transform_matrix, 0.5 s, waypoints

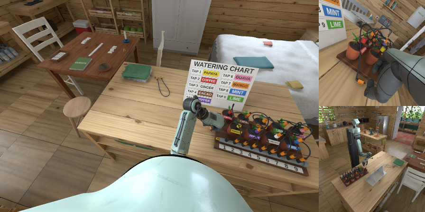R 546 -204 881, 7 -18 -98, 0 -98 18, 12, tips 22 34 129, 23 78 130, 8 53 89, -14 49 80. Base. Camera 102 18 1575, 59 15 -79, 25 -97 0
matrix: 0.998 -0.001 0.067 0.546 0.011 -0.984 -0.180 -0.204 0.067 0.180 -0.981 0.881; gripper: 0.012; thumb: 0.022 0.034 0.129; index: 0.023 0.078 0.130; middle: 0.008 0.053 0.089; ring: -0.014 0.049 0.080
base: 0.000 0.000 0.000

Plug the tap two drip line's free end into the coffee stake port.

matrix: 0.963 0.112 -0.246 0.558 0.100 -0.993 -0.061 -0.207 -0.251 0.034 -0.967 0.848; index: 0.023 0.079 0.130
